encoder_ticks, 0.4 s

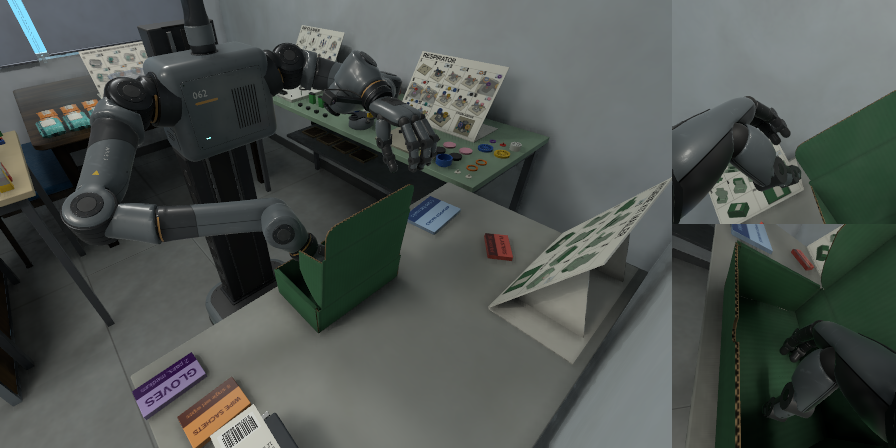R joints 50 47 -68 105 54 -50 15, 551 -22 821, -2 -6 -100, 57 82 -6, 69, tips 16 4 124, 28 90 124, 6 90 124, -16 89 121. L joints 50 58 -41 124 27 -73 71, 629 113 1126, 43 -14 -89, -90 -1 -44, 43, tips 17 -17 124, 26 -77 125, 6 -77 125, -15 -77 121. Torso joints 638. Base. Camera 1012 -361 1458, -62 48 -62, 64 77 -4
2617,2577,1275,3245,2667,1482,2220,69,16,4,124,28,90,124,6,90,124,-16,89,121,2621,2713,1577,3454,2351,1223,2853,43,17,-17,124,26,-77,125,6,-77,125,-15,-77,121,638,0,0,2048

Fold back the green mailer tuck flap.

2621,2565,1263,3223,2680,1467,2215,68,16,5,124,27,92,125,6,86,126,-16,89,121,2726,2587,1434,3344,2220,1151,2877,43,17,-17,124,26,-77,125,6,-77,125,-15,-77,121,637,0,0,2048
